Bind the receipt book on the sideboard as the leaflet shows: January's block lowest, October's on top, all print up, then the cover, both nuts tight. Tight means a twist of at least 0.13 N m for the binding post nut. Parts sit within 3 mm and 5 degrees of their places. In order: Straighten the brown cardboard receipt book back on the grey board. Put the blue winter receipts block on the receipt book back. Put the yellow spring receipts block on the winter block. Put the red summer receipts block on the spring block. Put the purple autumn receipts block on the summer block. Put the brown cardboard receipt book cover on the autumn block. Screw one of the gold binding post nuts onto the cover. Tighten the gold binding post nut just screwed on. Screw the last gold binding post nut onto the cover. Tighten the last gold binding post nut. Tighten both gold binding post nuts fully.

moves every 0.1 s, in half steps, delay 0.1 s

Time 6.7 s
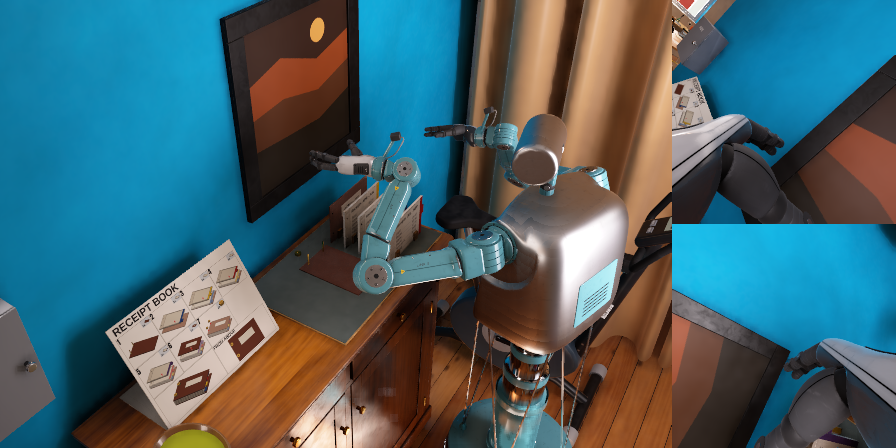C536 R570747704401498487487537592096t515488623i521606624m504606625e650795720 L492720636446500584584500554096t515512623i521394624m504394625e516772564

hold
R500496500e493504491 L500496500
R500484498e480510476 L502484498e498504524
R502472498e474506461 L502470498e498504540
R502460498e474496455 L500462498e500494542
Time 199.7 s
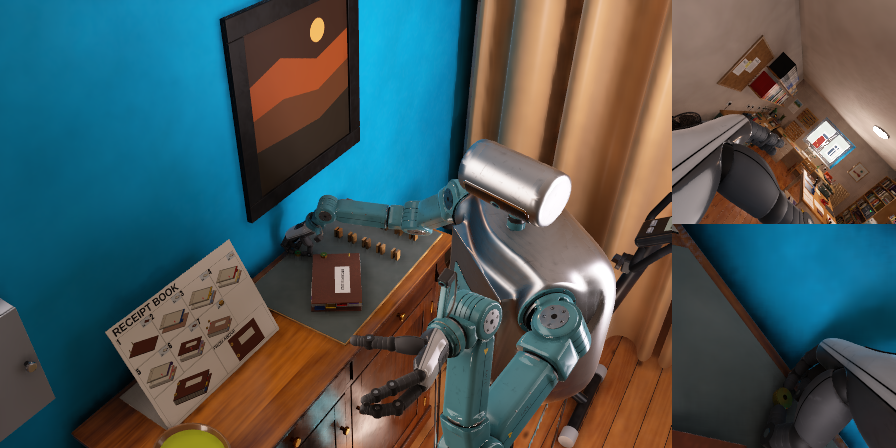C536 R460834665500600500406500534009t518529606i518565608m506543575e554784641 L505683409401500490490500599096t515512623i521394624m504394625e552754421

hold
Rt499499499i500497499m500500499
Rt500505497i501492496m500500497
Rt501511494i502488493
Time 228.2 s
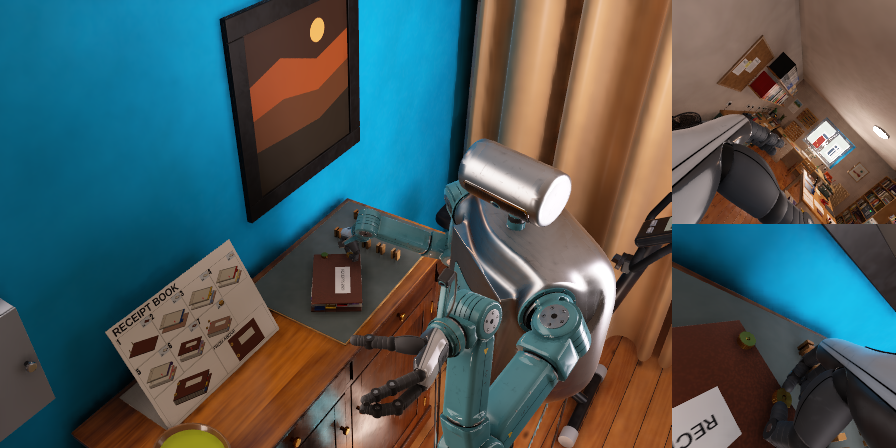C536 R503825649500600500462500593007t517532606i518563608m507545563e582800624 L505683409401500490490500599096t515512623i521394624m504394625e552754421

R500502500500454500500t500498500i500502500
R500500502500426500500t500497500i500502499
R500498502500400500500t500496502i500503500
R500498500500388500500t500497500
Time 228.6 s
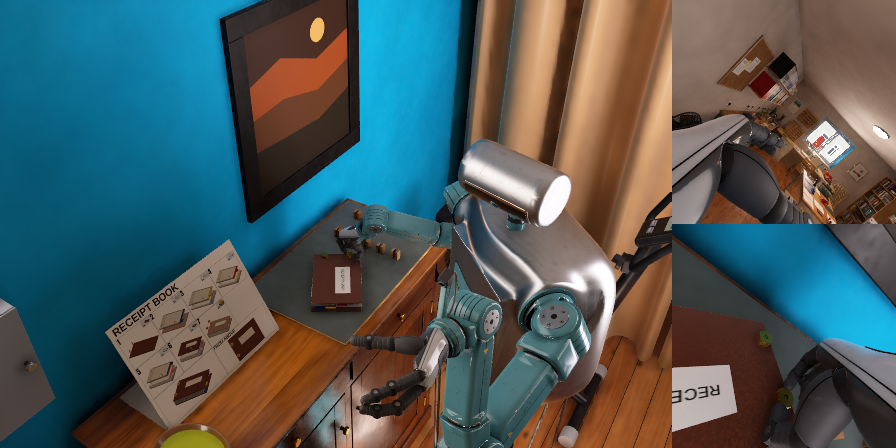C536 R503825649501600500422501562012t517528606i518566608m507545563e594792634 L505683409401500490490500599096t515512623i521394624m504394625e552754421

R498498500498386500500m500499503
R496498502498388502500m500499507
R496498502498392502500m500499508
R498498502498396502500m500499507e464432557
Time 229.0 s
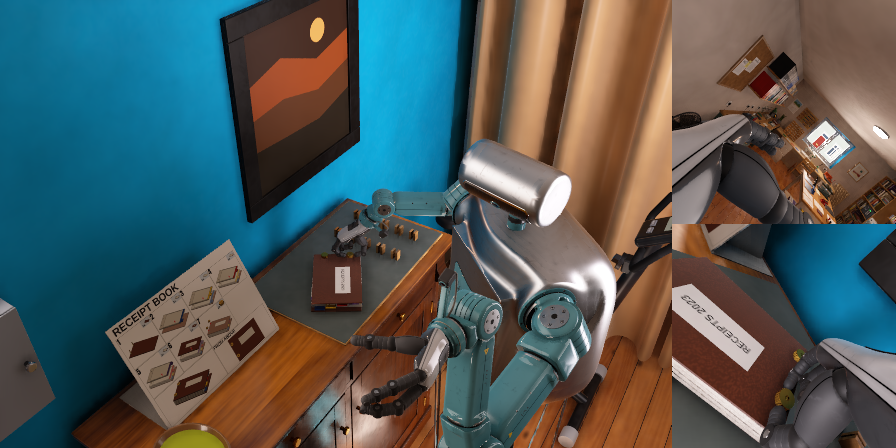C536 R503825649501600500401501486014t517527606i518567608m507544569e597772652 L505683409401500490490500599096t515512623i521394624m504394625e552754421

R496498502498396502500m500500505
R496498500498394502500
R496498498500390500500
R498500498500386500500m500500501
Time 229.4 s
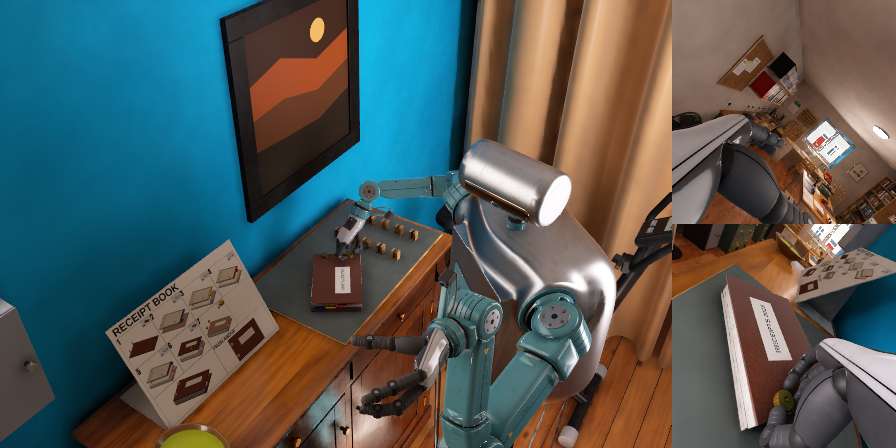C536 R502825649500600500439500420014t517527606i518567608m507544573e583765659 L505683409401500490490500599096t515512623i521394624m504394625e552754421

R498500498500386500500
R498498498500390500500
R500498500500396500500t500500501
R502498502500418500500
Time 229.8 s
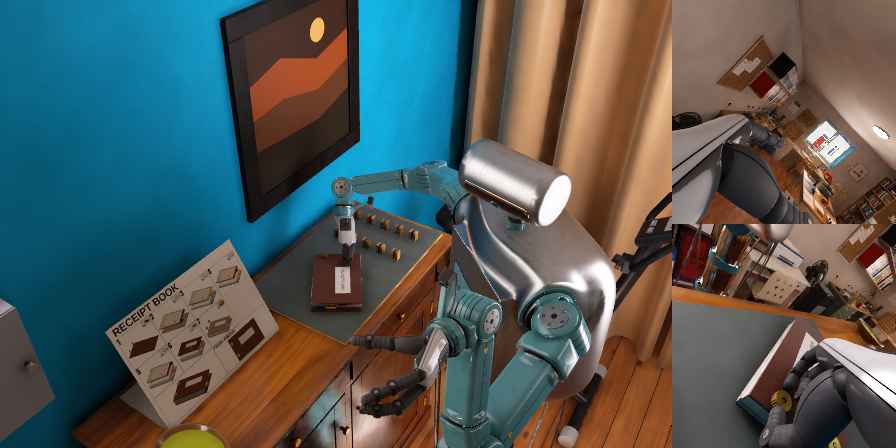C536 R502825648500600500515500401014t518527606i518567608m507543574e561760659 L505683409401500490490500599096t515512623i521394624m504394625e552754421

R502498500500458500500
hold
hold
hold
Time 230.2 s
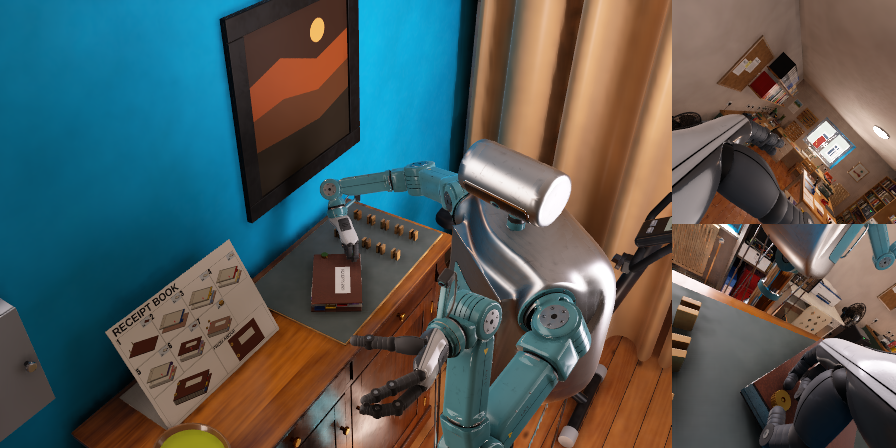C536 R502825648500600500533500406014t517527607i518567608m507543574e557760658 L505683409401500490490500599096t515512623i521394624m504394625e552754421

hold
R498502500t500502500i500497500
Rt500505500i500495500
Ri500494500
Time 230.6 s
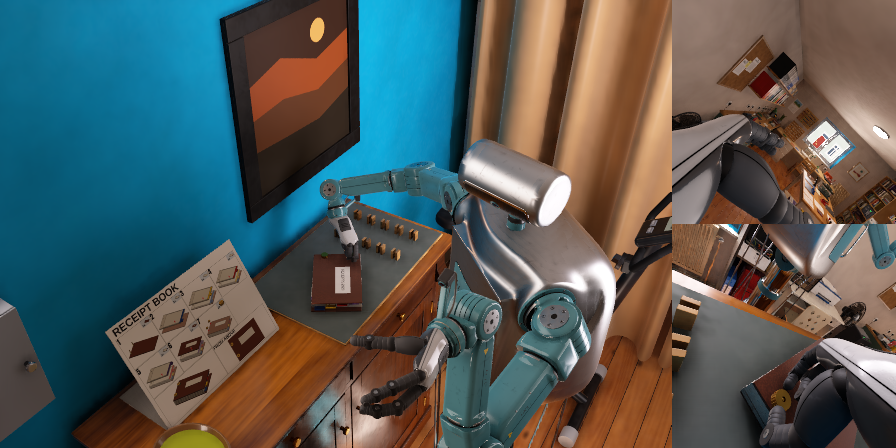C536 R502825648500600500533500406011t518528607i518565608m507543574e557760658 L505683409401500490490500599096t515512623i521394624m504394625e552754421

Rt500502500i500498500
R500500498500504500500t500502498i500497498m500500499
R500500498500506500500t501507496i502494496m500500497
R500500498500514500500t501512494i502490494
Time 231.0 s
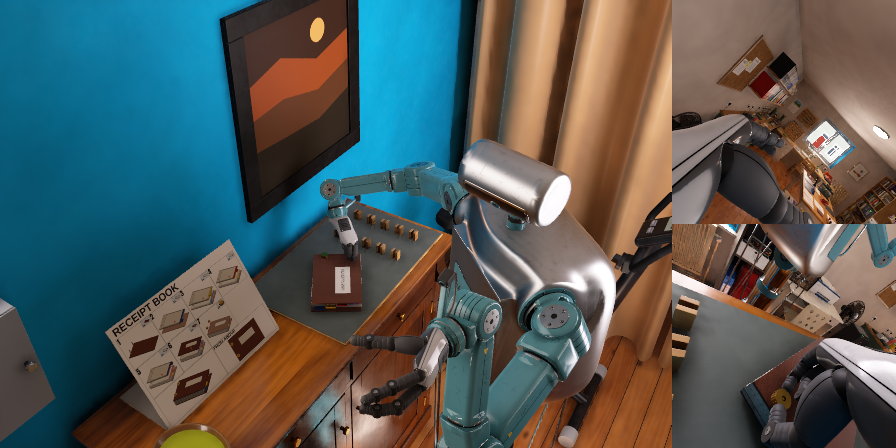C536 R502825648500600500531500405008t517530606i518561607m507543573e557760658 L505683409401500490490500599096t515512623i521394624m504394625e552754421

R500500500500528500500t501511495m500500497
R500500500500556500500t501512495i501490495m500500497
R500502498500582500500t501510496i502491496m500500497
R502502498500596500500m500500497
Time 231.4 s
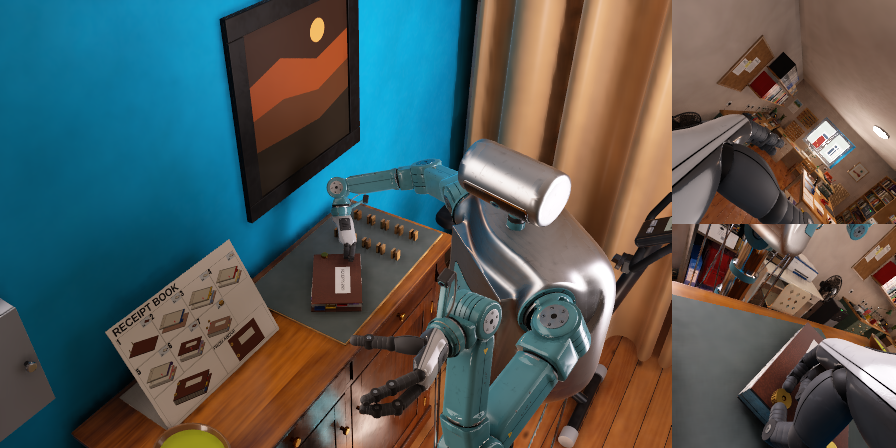C536 R502825649500600500494500400007t518530607i518561607m507544569e566759661 L505683409401500490490500599096t515512623i521394624m504394625e552754421

R502502500500602500500t501509496i502492497m500500497
R502502500500604500500t501508496i501493497m500500497
R504502500500604500500m500500497
R504502498500604500500t501507496m500500497
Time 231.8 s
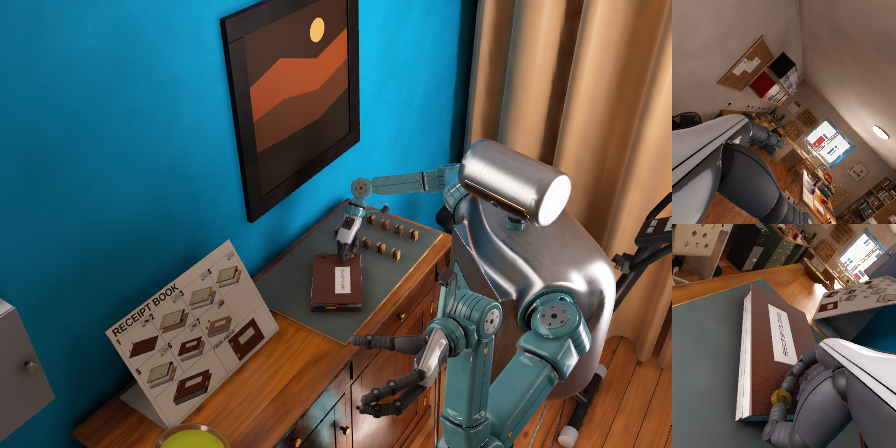C536 R502825649500600500428501431007t517531607i519561607m507544565e586764659 L505683409401500490490500599096t515512623i521394624m504394625e552754421

R504500498500604500500t501506497i500494497m500501498e574536467
R504500498500602502500e561556454
R502500498500600502500m500501499
R502500498500600502500e518578438
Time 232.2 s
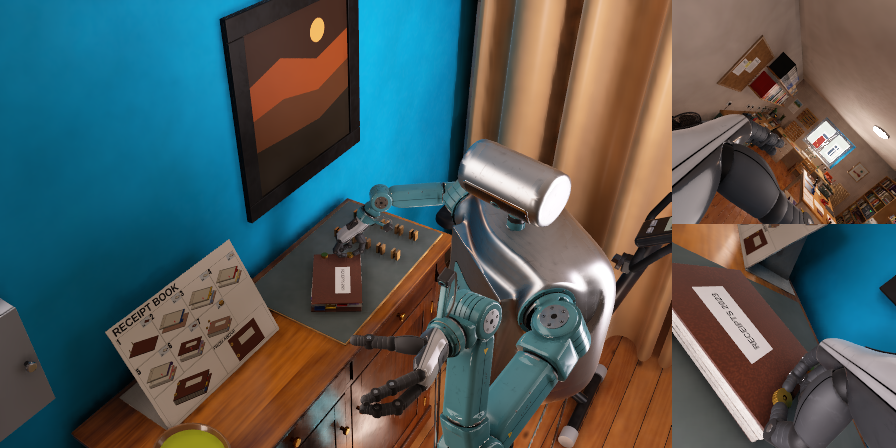C536 R502825649501600500400501497007t517532606i518562608m507545563e598773651 L505683409401500490490500599096t515512623i521394624m504394625e552754421

R502500498500602502500i501492497
R502500498500604500500
R502500496500604500500
R502500496500604500500
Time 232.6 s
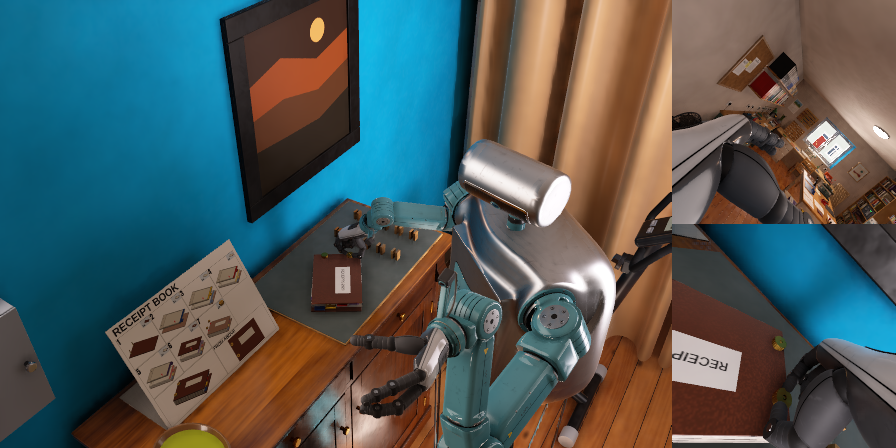C536 R503825649500600500424500565007t518532606i518562608m507545563e594790636 L505683409401500490490500599096t515512623i521394624m504394625e552754421

R500500496500602500500
R500500496502570500500
R500500496502530500500
R500500498t500504499i501493497
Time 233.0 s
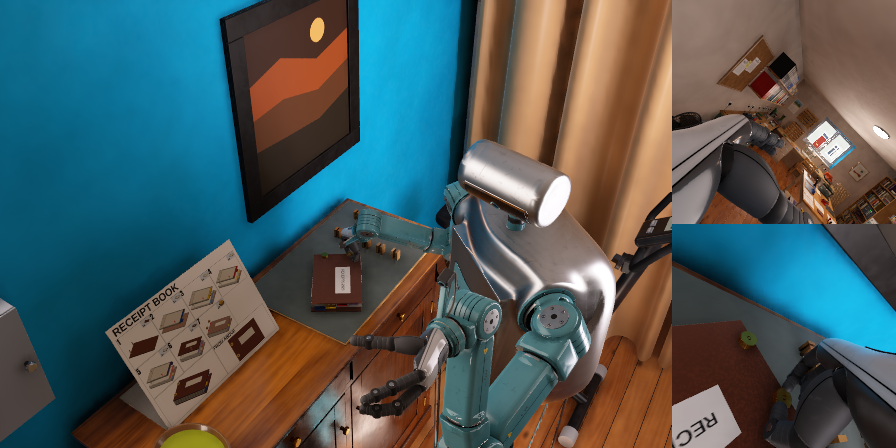C536 R503825649499600500465500594007t518532606i518562608m507545563e583799627 L505683409401500490490500599096t515512623i521394624m504394625e552754421

hold
Rt500503499i501494497
R500500498500498498500t500501499i500498499
R500500498500492498500t500500499i500501500
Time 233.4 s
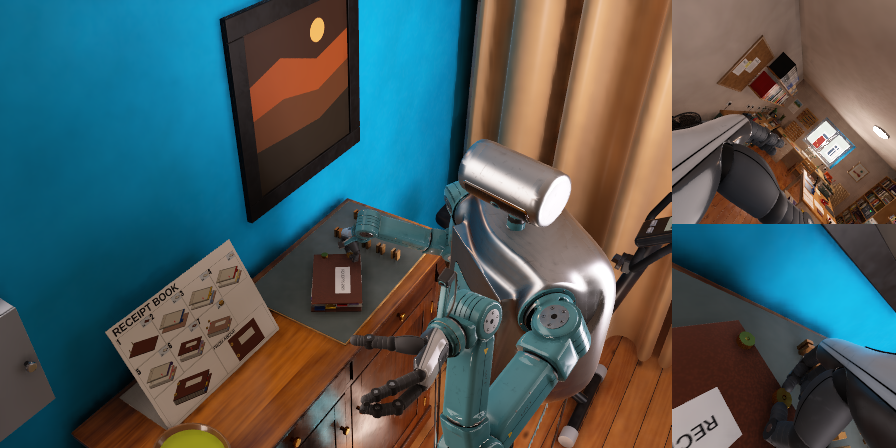C536 R503825649500600500465500594007t517531606i518562608m507545563e582799627 L505683409401500490490500599096t515512623i521394624m504394625e552754421

R500500498500476500500t500499500
R500500500500458500500t500497501i500502500e537478528
R500500502500432500500t500496501i500502500
R498500502498406500500t500496500i500503499
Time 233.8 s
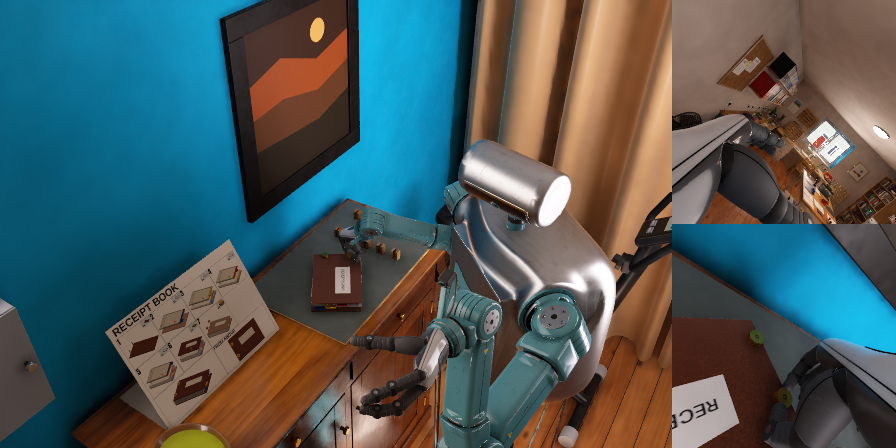C536 R503825649501600500438500579011t517529607i518565608m507545563e590794632 L505683409401500490490500599096t515512623i521394624m504394625e552754421

R498498500498390500500
R498498502498386502500m500499503
R498498502498390502500m500499506
R498498502498398502500m500500507
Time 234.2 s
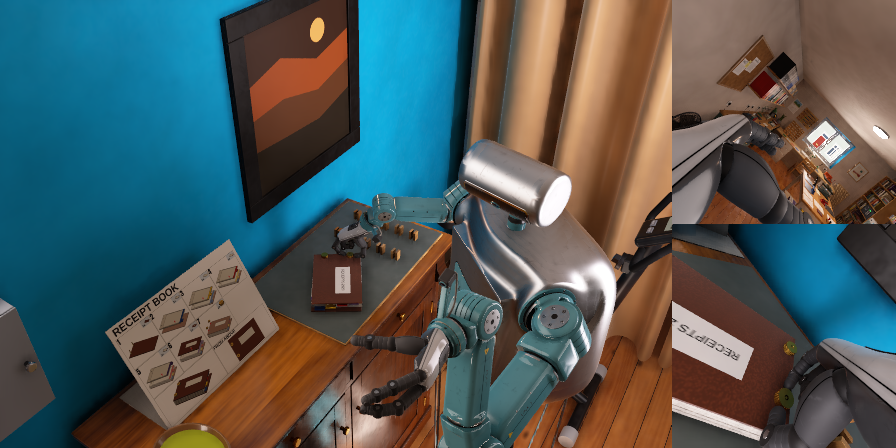C536 R503825649501600500401501510014t517526606i518567608m507544565e598776649 L505683409401500490490500599096t515512623i521394624m504394625e552754421

R496500500500402502500m500500506
R496500502500402502500m499500506
R496498502498400502500
R498498500498394500500
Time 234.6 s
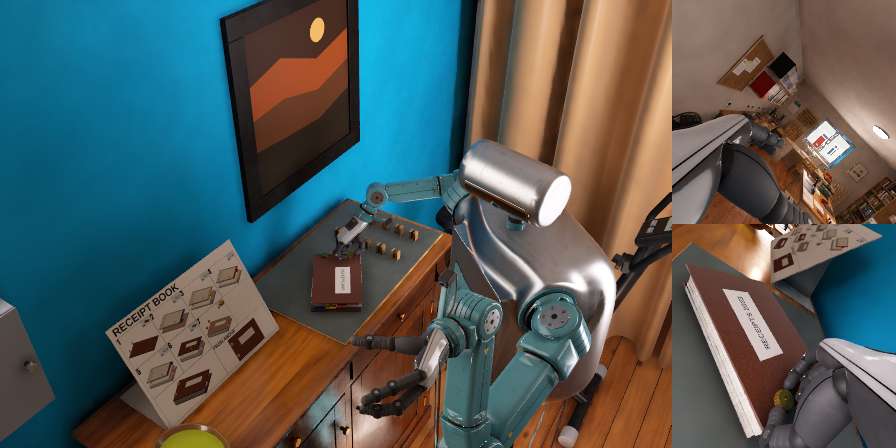C536 R502825649500600500419501442014t517526606i518567608m506544573e589763658 L505683409401500490490500599096t515512623i521394624m504394625e552754421

R498498496498388500500m500500501
R498500496500386500500
R498500496500388500500
R500498500500398500500
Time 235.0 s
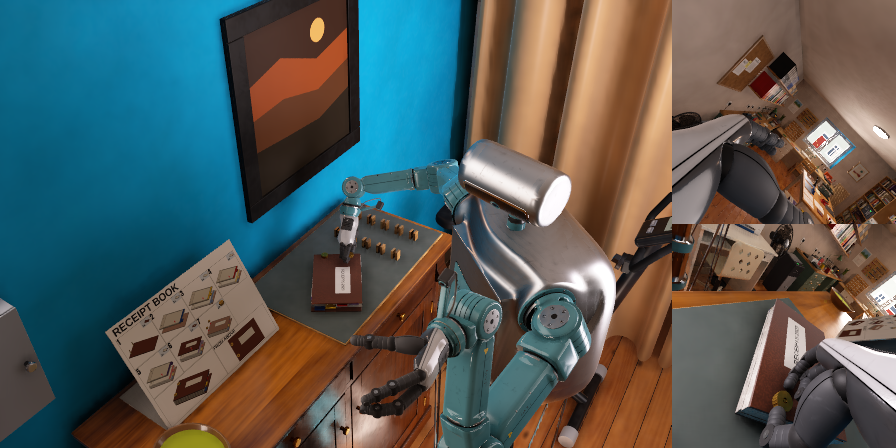C536 R502825648500600500487500401014t517526606i518567608m506544574e568759661 L505683409401500490490500599096t515512623i521394624m504394625e552754421

R500496502500406500500
R500498500500434500500
R500498500
hold
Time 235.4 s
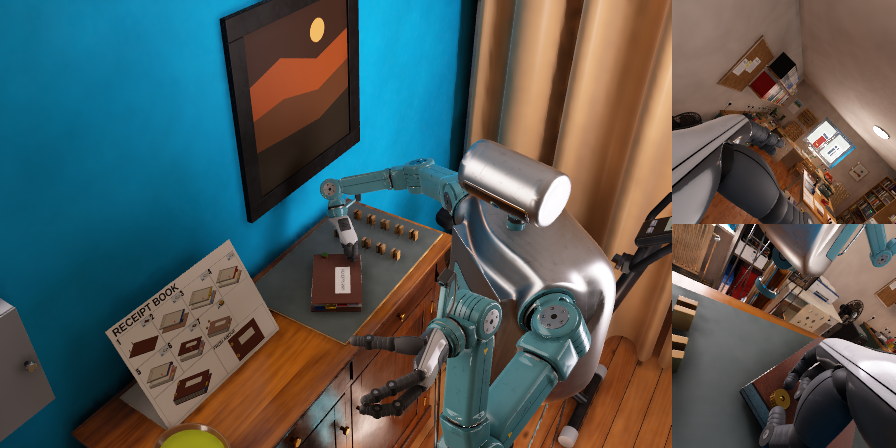C536 R502825648500600500533500406014t517526606i518567608m506544574e556758659 L505683409401500490490500599096t515512623i521394624m504394625e552754421

hold
R500502498t500501500i500499500
Rt500505500i500495500
R500502498
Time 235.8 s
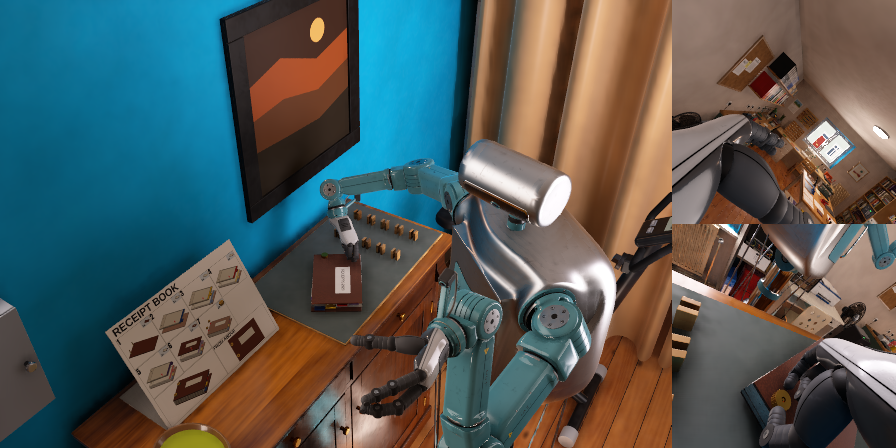C536 R502825648500600500533500406013t517527606i518566608m506544574e556758659 L505683409401500490490500599096t515512623i521394624m504394625e552754421

Ri500495500
R500500500500502500500t500500499i500499499
R500500498500506500500t501505497i501496497m500500498
R500500498500516500500t501510495i502491495m500500497
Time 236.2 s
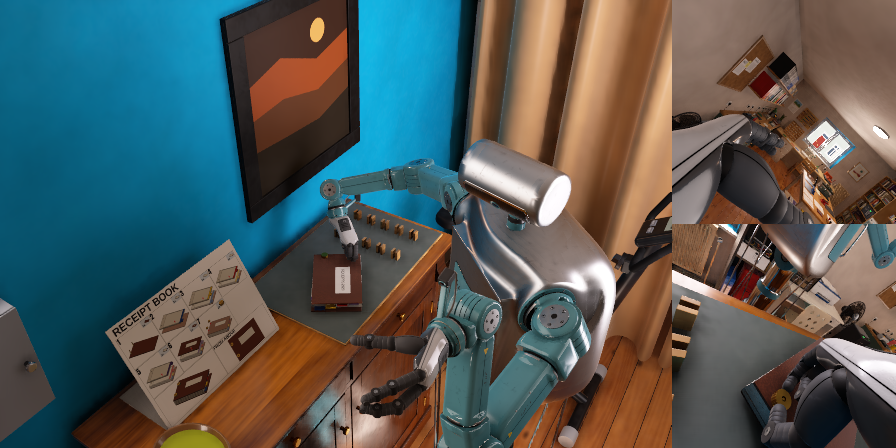C536 R502825648500600500531500405009t517529606i518562607m506544574e557758659 L505683409401500490490500599096t515512623i521394624m504394625e552754421

R500500500500526500500t501513494i502489494m500500497
R502502500500550500500t501512495i501491496m500500497
R502502498500572500500t501513494i502489495m500500497
R502502498500588500500t501512495i502489496m500500497
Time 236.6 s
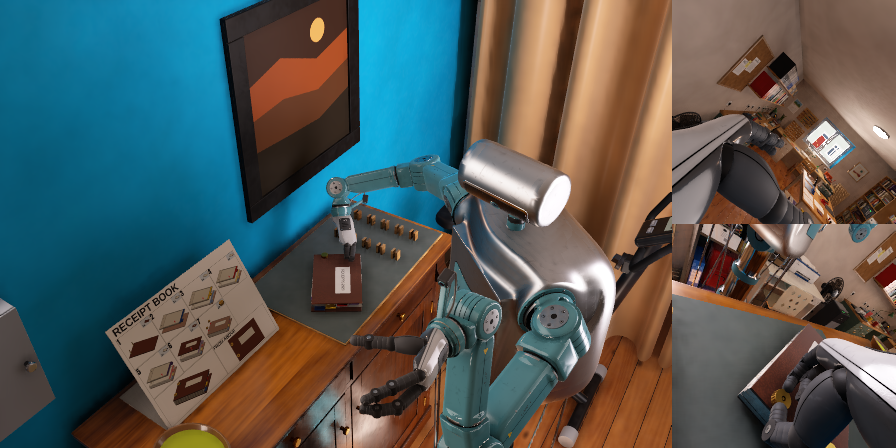C536 R502825649500600500497500400007t518530606i518561606m506544569e565756661 L505683409401500490490500599096t515512623i521394624m504394625e552754421

R502502498500598500500i502490496m500500497
R502504500500602500500t501511495i501491496m500500497
R504504500500604500500t501510495i501492496m500500497
R504504500500604500500t501509496i501493497m500500497e591534475
